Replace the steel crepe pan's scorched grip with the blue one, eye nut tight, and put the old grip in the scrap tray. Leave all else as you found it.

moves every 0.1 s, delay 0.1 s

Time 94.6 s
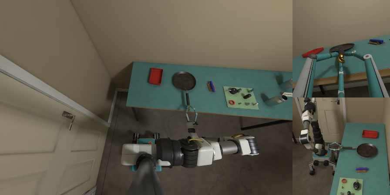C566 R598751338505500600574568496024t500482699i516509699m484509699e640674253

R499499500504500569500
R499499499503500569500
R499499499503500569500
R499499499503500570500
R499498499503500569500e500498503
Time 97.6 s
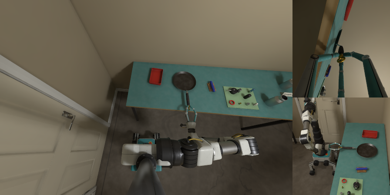C566 R598750338505500600516401499015t500485699i512507700m488506700e640675253

R499499499497500432500t500518494i482489491m518491492
R499498499497500427500t500513495i487490493m515494494
R499497499497500426500i488488494e500499503
R499497499497500426500t500511496m516496494
R499498499497500426500
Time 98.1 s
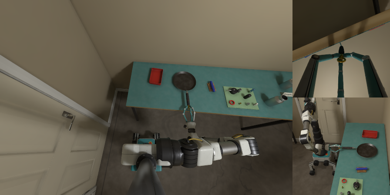C566 R598751338505500600439421503012t500489699i510508699m488504699e640675253

R499498499497500426500m515497495
R499498499497500426500i487488494
R499499499496501425500
R499499498497501425500
R499499498497500426500i486487493m516496494e500499503
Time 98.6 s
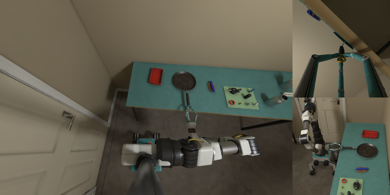C566 R598750338505500600404529504012t500489699i511508699m489505699e640674253

R499499498496500426500i487487494m516497495
R499499499496500426500i486487493m517496494
R499499498497501425500i487487494m516497495
R499500498497500426500t500512496i485486492m518496493
R499499499497500426500t500514495i483485491m520495492
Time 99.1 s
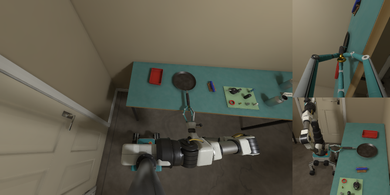C566 R598750338505500600483599501012t500489699i511507699m489505699e640674253

R500499499496500426500t500516494i481484490m522494491
R500499498496500425500i480484490e500498502
R500498498497500425500t500510497i487488494m515497495
R499498499497500426500
R499498499497500426500i485488493
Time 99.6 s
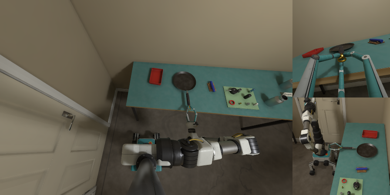C566 R599750338505500600573568496011t500489699i512507699m490506698e640674254

R499497499497500426500
R499497499497500425500
R499498499497500425500m516496494
R498498499497500430500e500499502
R498498499498500450500
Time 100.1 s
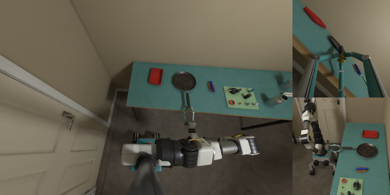C566 R599750337505500600589455496012t500489699i511507699m489506699e640674253

hold
hold
hold
hold
Rt500508498i488491495m513498496
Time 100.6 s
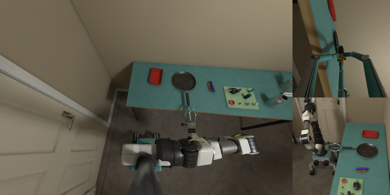C566 R598750337505500600562422497012t500488699i512506699m490506699e640674254

R499497499500500502500t500503499i495496498m505499498
R499497499500500505500t500499500i501500500m499500500
R499498499501500512500i501501500m499501500
R499498499502500530500t500499500i502502500m499502500
R498499499502500549500t500499499i502502500m499502500
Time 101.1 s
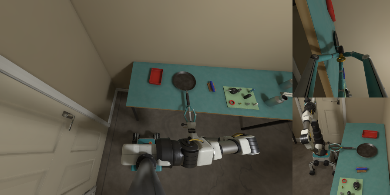C566 R598750337505500600565424497015t500486700i512506699m488506699e640674254

R499498499503500562500t500497499i504502500m497502500
R499499499503500567500i502501500
R498500499503500569500
R498500500503500570500t500499500e500500502
R498499499503500570500i501500500m499500500
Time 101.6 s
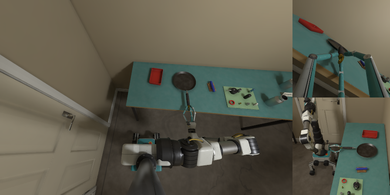C566 R598750338505500600600501495023t500482699i516509699m485509699e640674253

R499499499504500569500
R499499499504501569500
R499499499503500569500i500501500
R499499499503500569500
R499498499504500569500
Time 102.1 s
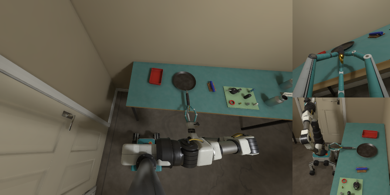C566 R598750338505500600550586498024t500482699i517509699m484509699e640674254

R499499499504500569500m499501500e500500502
R499499500504500570500
R499499500503500570500
R499499499503500569500
R499498499503500569500
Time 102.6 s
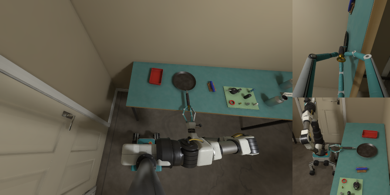C566 R598750338505500600451587503025t500482699i516510699m483510699e640675253

R499499499503500569500
R499499499504500570500
R498499499504500569500e500500502
R498499499504500569500
R499498500503500569500
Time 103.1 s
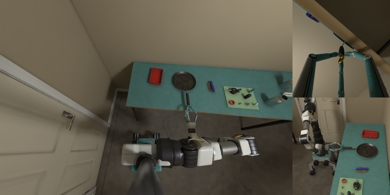C566 R598750337505500600400503505025t500482699i516510699m483510699e640675253

R499498499503500569500
R500498499503500569500
R499499499504500569500
R499499499504500570500
R499499499504500570500e500499502
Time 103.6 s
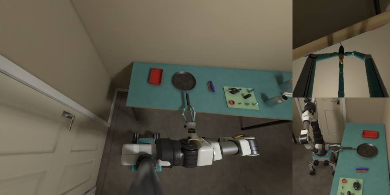C566 R598750338505500600438422504025t500482699i516510699m483510699e640674253

R499499499504500566500
R499498500503500546500
R499499500501500524500
hold
hold
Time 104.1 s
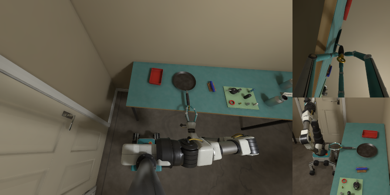C566 R598750338506500600524403499025t500482699i516510699m483510699e640675253

hold
Rt500501500i498498500m501499500
R499498499500500499500t500504500i496497500m503498500
R499498499500500497500
R499499499500500495500t500504500i496498500m503498500
R498499499500500490500t500504501i496498500m503498501
R498499499500500483500t500499501i499500500m503498501
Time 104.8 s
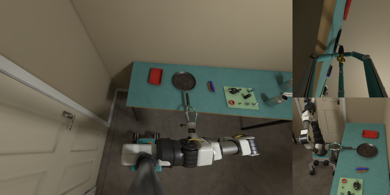C566 R598750338505500600523403499018t500485699i513507700m486508699e640674253

R499498499498500464500t500498500m504498500
R500498499497500445500t500503499i497498499m502499499
R499498499496500432500t500510497i490494496m509495496
R499499499497500428500t500515495i483490493m516492493
R499499499497500427500t500518493i479486490m522489490e500499503
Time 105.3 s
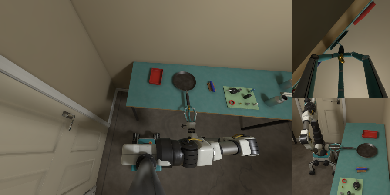C566 R598750337506500600477403501015t500486700i512508700m488506700e640674253

R499499499497500426500i481485491m522491491
R499499498496500426500i482484491m523491491
R498499498496500426500i482483491m523492491
R498499498496500426500t500516495
R499499498496500426500
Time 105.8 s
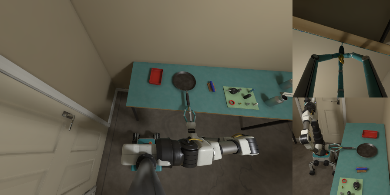C566 R598751337505500600403475505011t500488699i509509699m488504699e640675253

R499499498496501426500
R499499498497501426500t500516494i482483491m523493491e500500503
R499499498497500426500
R499499499496500425500
R499499499496500425500
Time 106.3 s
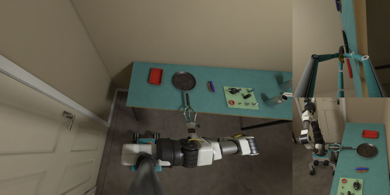C566 R598751337505500600443582503011t500488699i509508699m489504699e640675253

R499499499497500426500i482482490m523493491
R499499499497500426500
R499499498497500426500e500500503
R499498498496500426500t500514495i485484492m519493493
R499498498496500426500t500512496i487486493m515493494
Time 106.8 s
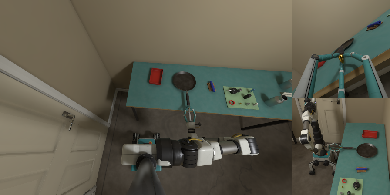C566 R598751337505500600547588498011t500488699i510508699m491507699e640675253

R499498498497500426500t500514495i484485492m516491493
R499498498497500426500t500512497i487487494m514493495
R499498498497500426500t500513496i485485493m516492494
R498498498497500426500t500515494i483484491m518490492e500499502
R498498497497500426500t500512496i487487494m514492495
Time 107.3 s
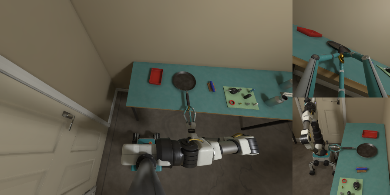C566 R598751337505500600600498495012t500488699i510507699m490507699e640674253

R498498496497500430500t500514495i486486492m516491493
R499498493497500450500t500512496i488487494m514493494
R499498491498500473500t500514495i485487493m515491494
R499498490t500516494i482486491m516489493
R498499490t500513495i486489493m511491495
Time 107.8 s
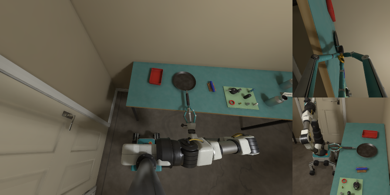C566 R598750335505500600563423497012t500487699i511506699m491507699e640674254

R498499492t500513496i486489494
hold
Rm511491495
hold
hold
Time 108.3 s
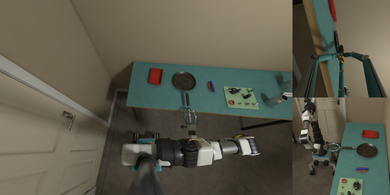C566 R598750333505500600562421497012t500487699i511506699m491506699e640674253

hold
Rt500514495i486490494m510491495
hold
hold
hold
